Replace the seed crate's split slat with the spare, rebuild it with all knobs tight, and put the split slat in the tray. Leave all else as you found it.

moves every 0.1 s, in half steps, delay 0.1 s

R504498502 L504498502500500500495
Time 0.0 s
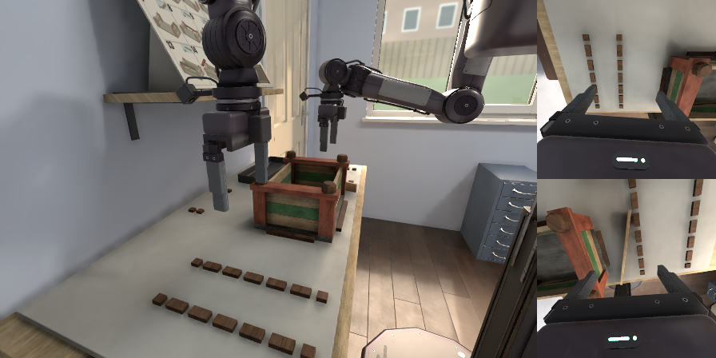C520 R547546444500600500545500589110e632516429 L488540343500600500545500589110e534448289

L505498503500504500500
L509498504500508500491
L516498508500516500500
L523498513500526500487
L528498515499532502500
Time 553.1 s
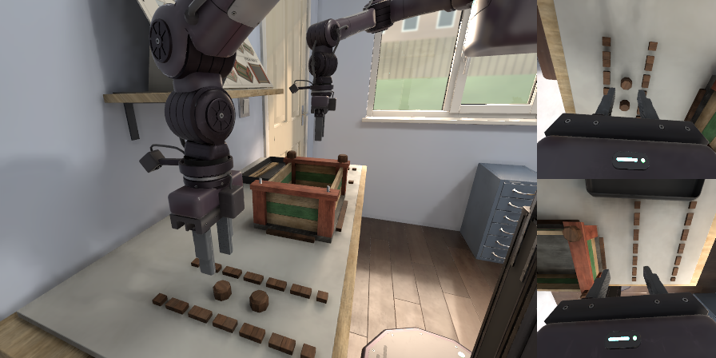C520 R542540451500600500529500596060e597445493 L478562329500600500537500593040e531452294

R565496541e555496534
R558498536e552496531
R545498527e539498520
R531498519e525498512
R516498509
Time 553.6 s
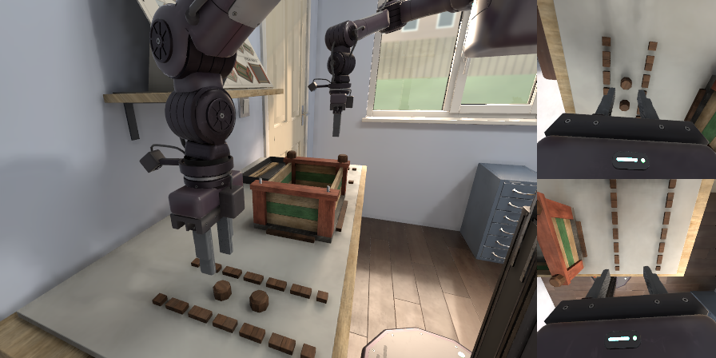C520 R558539461500600500529500596060e613444503 L478562329500600500537500593040e531452294

R505500503
hold
hold
hold
hold
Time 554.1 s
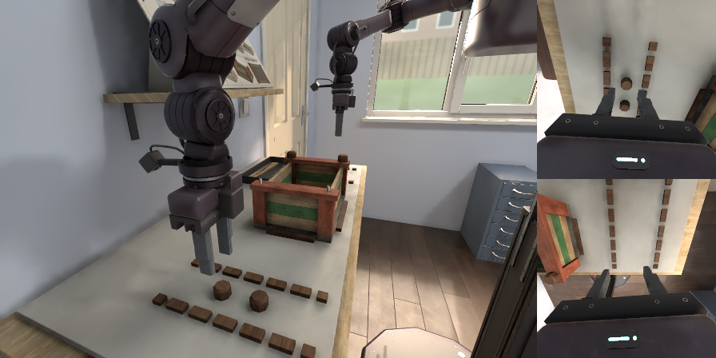C520 R559539462500600500529500596060e614443503 L478562329500600500537500593040e531452294

R504500502
R504502502
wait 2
R504500502
hold
L504514502
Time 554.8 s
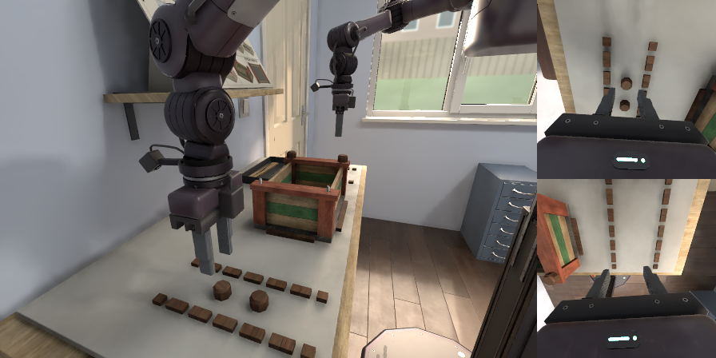C520 R559540462500600500529500596060e614444503 L478562329500600500537500593040e531452294

L504550502
L504566500
L504550502
L504532502
L504528500
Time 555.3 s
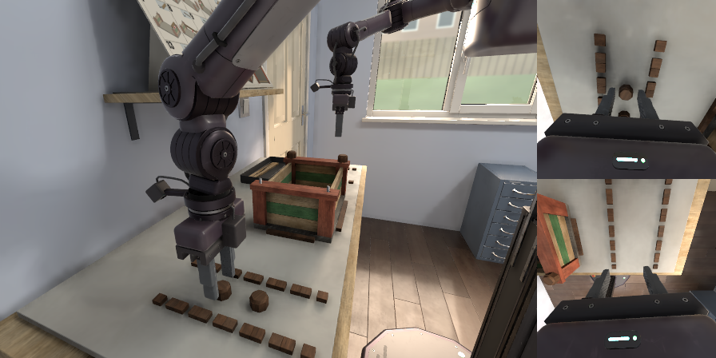C520 R559540462500600500529500596060e614444503 L478575329501600500537500593040e529458299

L504528500
L504528500
R500500500 L504534500
L504538500
L504542500
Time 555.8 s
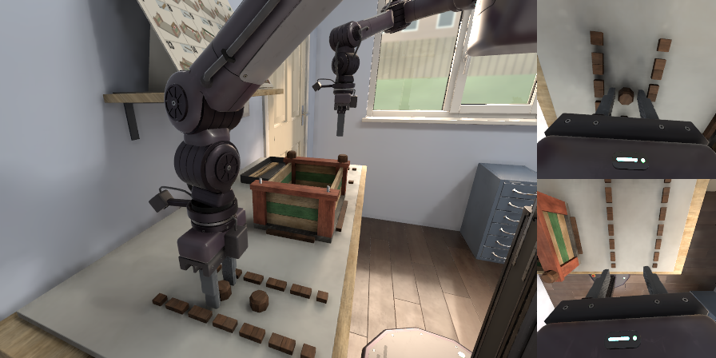C520 R561539462500600500529500596060e614444503 L478578329500600500537500593040e529461302

hold
L505542498500500500500
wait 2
L505530498
L505518498
L504508500
